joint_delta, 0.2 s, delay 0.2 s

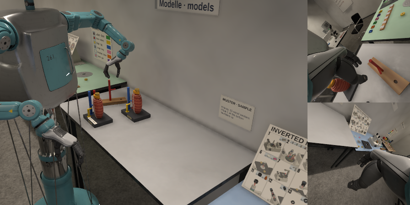R joints -17 58 -5 121 30 -53 36, 367 -370 176, 1 0 -100, 100 0 1, 65, tips 15 7 125, 21 87 126, 4 87 125. L joints 76 89 -106 105 -77 89 33, 191 470 211, 0 0 -100, 94 35 0, 40, tips 15 -20 124, 21 -74 125, 4 -75 125. Torso joints 489. Base. Camera 851 -1048 750, -22 89 -41, 97 25 0

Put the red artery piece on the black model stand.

R501500499500500499500499t500501500i500499500m500500500 L476561488483538450508500t500500500i500501500m500500500 B500500500
